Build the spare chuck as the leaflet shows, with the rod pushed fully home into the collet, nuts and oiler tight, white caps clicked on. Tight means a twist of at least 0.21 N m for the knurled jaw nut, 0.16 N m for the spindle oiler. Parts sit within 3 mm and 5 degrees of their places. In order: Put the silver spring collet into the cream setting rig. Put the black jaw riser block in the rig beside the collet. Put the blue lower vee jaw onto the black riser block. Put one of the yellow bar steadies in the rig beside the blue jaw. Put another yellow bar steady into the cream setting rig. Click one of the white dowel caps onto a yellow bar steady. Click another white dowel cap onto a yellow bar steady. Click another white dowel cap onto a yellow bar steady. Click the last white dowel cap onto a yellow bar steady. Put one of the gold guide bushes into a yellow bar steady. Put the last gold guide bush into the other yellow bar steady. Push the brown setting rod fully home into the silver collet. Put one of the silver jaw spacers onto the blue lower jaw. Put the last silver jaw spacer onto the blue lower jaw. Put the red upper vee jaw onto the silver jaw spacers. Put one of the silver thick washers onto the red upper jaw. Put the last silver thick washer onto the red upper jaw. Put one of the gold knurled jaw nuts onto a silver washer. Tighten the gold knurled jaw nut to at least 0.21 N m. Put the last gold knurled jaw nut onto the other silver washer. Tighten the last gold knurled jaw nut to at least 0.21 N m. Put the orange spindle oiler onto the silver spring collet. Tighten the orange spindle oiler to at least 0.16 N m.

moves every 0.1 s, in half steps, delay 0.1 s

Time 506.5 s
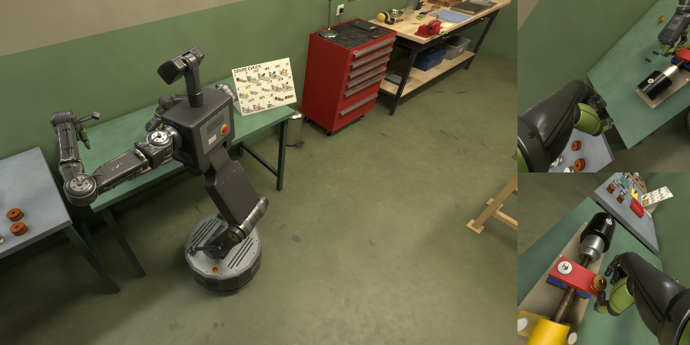C546 R362765571500600502418501443019t511522607i517570608m506544574r490540566l479540559e440733628 L315710497500600500548500412014t515473624i515433625m506457574r490460566l479461559e355687410

R551498476498496501500
R523496519500498500500t505502499
R483498553499498498500t502501500
R459498548500498500500t500501500
R455500522501500502500t499500500
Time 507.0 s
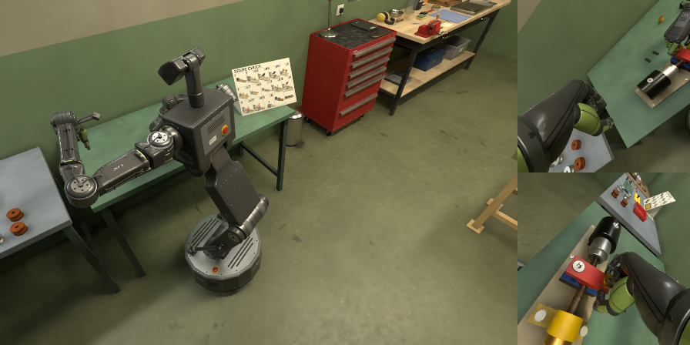C546 R363765574500600501420501440018t518524606i517571608m506544574r490540566l479540559e443732630 L315710495500600500548500412014t515473624i515433625m506457574r490460566l479461559e356687409

R484500477500498500500
R524498446500496500500
R542496449
R540498469t506502500
R515496502500498500500t505503499
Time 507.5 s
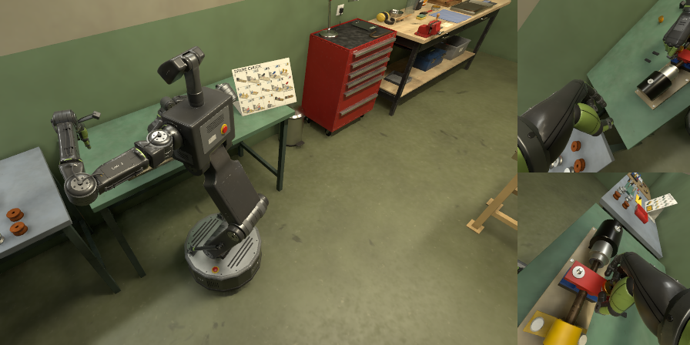C546 R366765566500600500421500439018t516523607i517570608m506544574r490540566l479540559e441734628 L316709497500600500548500412014t515473624i515433625m506457574r490460566l479461559e356687409

R489498525t501501500
R482500527500498500500e496486509
R491498517
R501498506t499500500
hold
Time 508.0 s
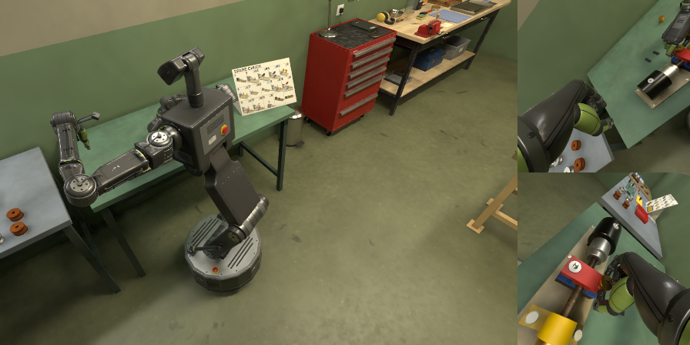C546 R364765571500600500422500437017t517524607i517570608m506544574r490540566l479540559e441732630 L315710496500600500548500412014t515473624i515433625m506457574r490460566l479461559e355687410

hold
hold
Rt500505500i500495500
Rt501505500
Rt500500499i500495500
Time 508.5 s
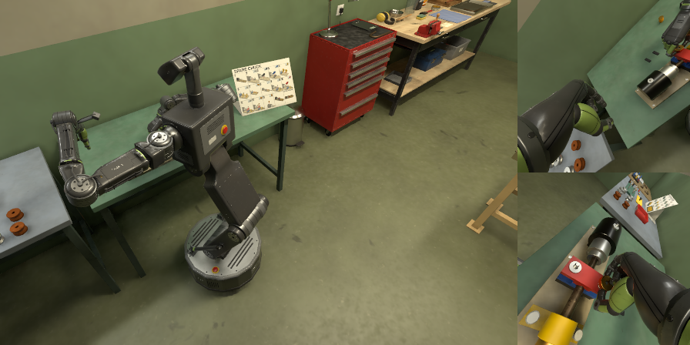C546 R364765570500600501422500437014t517526607i517567608m506544574r490540566l479540559e441732630 L315710496500600500548500412014t515473624i515433625m506457574r490460566l479461559e356687410

Rt500502499i500497499r500500499
Rt501509496i502491495m500500497r500500497l500500498
R503500501500504500500t502516494i503486492
R504498502500516500500t501517493i503485492m500500497r500500497l501500497
R504498502500528500500t501517493i502485493m500500497r500500497
R501498502500536500500m500500497r500500497l501501498
